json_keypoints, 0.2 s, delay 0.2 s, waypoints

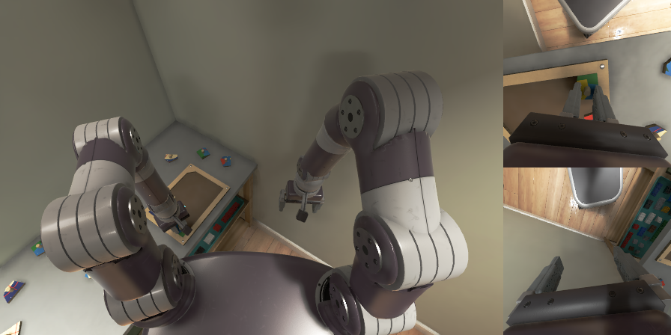R 328 -123 922, 0 0 -100, 0 100 0, 94. L 287 280 789, 0 0 -100, -65 76 0, 25. Base. Camera 13 5 1599, 56 3 -83, 6 -100 0
{"right": {"points": [328.2, -123.1, 1042.1, 327.9, -180.2, 922.2, 327.9, -66.2, 922.1]}, "left": {"points": [287.2, 279.6, 909.2, 272.7, 296.8, 789.3, 301.7, 263.0, 789.2]}, "base": [0.0, 0.0, 0.000]}

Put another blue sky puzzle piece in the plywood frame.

{"right": {"points": [327.5, -123.3, 1042.7, 327.3, -180.4, 922.7, 327.3, -66.4, 922.7]}, "left": {"points": [287.2, 279.8, 909.6, 274.2, 295.4, 789.6, 300.4, 264.4, 789.6]}, "base": [0.2, 0.0, -0.001]}
